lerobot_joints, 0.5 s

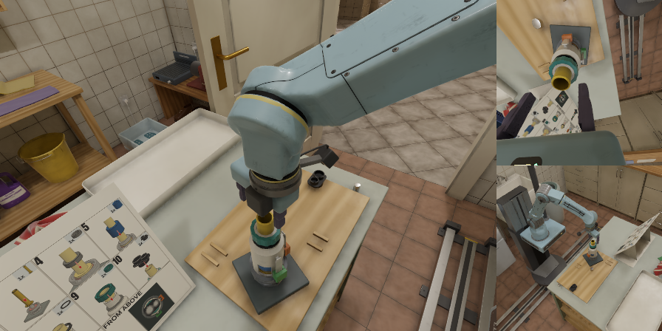R joints 5 27 24 98 -31 68 -76, 549 104 258, 0 0 -100, -99 17 0, 72. Torso joints 555. Camera 411 306 603, 50 -54 -68, -79 -61 -9
{"j1.pos": 4.9, "j2.pos": 27.0, "j3.pos": 23.6, "j4.pos": 98.0, "j5.pos": -31.1, "j6.pos": 67.8, "j7.pos": -75.6, "grip.pos": 100, "t1.pos": 555.5}

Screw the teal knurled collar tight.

{"j1.pos": 9.8, "j2.pos": 27.3, "j3.pos": 28.3, "j4.pos": 98.7, "j5.pos": -33.2, "j6.pos": 68.0, "j7.pos": -96.2, "grip.pos": 100, "t1.pos": 555.5}
